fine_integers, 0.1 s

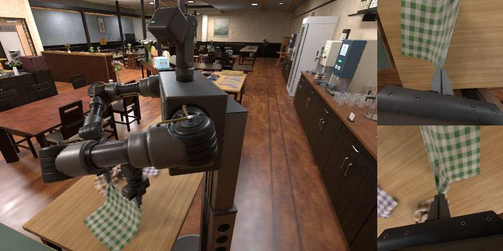R 428 -165 143, 0 0 -100, 74 67 0, 2. L 266 14 145, 0 0 -100, -74 -67 -1, 2. Base. Camera 161 645 841, -17 -88 -45, -98 19 0
42793,-16488,14347,-12682,-28738,-9,171,26649,1377,14503,-28676,12701,-47,165,0,0,0

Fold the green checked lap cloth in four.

42820,-16420,12610,-12710,-28746,-10,165,26688,1563,12760,-28691,12714,-64,0,-2,0,-3
